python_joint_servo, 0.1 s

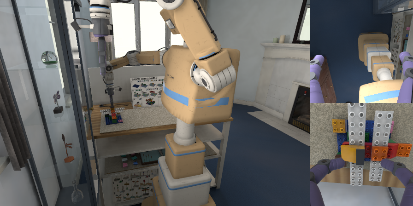R joints 88 57 -109 62 -71 8 3, 397 -539 134, -1 -1 -100, -6 100 -1, 59, tips 0 -35 136, 0 40 141. L joints 154 -5 -144 65 -85 77 -140, 397 182 546, 4 0 -100, 0 -100 0, 126, tips 0 75 146, 0 -74 147. Torso joints 584. Base. Camera 370 802 641, -22 -91 -35, -97 24 -1
right.servo_j([1.538, 0.991, -1.896, 1.076, -1.246, 0.140, 0.048])
right.gripper.move(0.059)
right.move_thumb(0.000, -0.035, 0.136)
right.move_index(0.000, 0.040, 0.141)
left.servo_j([2.686, -0.081, -2.506, 1.129, -1.479, 1.335, -2.446])
left.gripper.move(0.126)
left.move_thumb(0.000, 0.075, 0.146)
left.move_index(0.000, -0.074, 0.147)
torso.move(0.584)
base.move(0.000, 0.000, 0.000)

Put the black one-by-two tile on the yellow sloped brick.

right.servo_j([1.624, 1.026, -1.900, 1.145, -1.320, 0.133, 0.069])
right.gripper.move(0.116)
right.move_thumb(0.000, -0.069, 0.146)
right.move_index(0.000, 0.069, 0.147)
left.servo_j([2.683, -0.073, -2.491, 1.134, -1.483, 1.322, -2.441])
torso.move(0.585)
